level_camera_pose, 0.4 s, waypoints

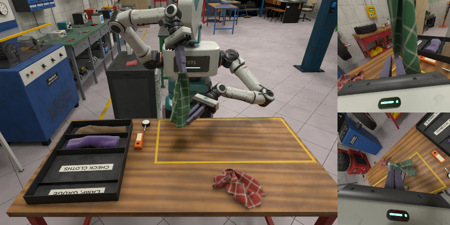R 52 320 833, 13 80 -59, -62 53 58, 2. L 70 543 787, -68 26 -69, -71 0 70, 12. Base. Camera 1535, -1 53 85, 100 2 0
R513580458513580441438553558002 L518636447432526431429500570012 B500500500

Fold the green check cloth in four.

R513580458513580441438553558003 L518636447432526431429500570000
